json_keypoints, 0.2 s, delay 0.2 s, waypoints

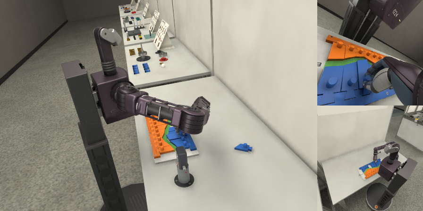R 306 -163 34, -10 2 -99, -62 78 8, 9, tips 14 28 104, 20 50 106, 5 49 104, -9 36 47, -18 32 45. Base. Camera -139 -1113 773, 30 83 -47, 91 -40 -13
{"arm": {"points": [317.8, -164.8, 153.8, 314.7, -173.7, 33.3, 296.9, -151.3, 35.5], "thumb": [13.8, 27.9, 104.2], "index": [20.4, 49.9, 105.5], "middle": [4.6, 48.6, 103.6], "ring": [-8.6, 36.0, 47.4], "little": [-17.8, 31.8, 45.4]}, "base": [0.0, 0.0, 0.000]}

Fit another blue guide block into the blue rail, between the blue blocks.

{"arm": {"points": [317.3, -165.8, 177.8, 312.0, -170.4, 57.6, 299.7, -154.7, 59.2], "thumb": [13.9, 38.9, 100.3], "index": [18.9, 43.2, 103.3], "middle": [4.6, 46.0, 102.7], "ring": [-9.1, 35.4, 46.9], "little": [-17.4, 31.8, 45.7]}, "base": [0.1, -0.9, 0.001]}
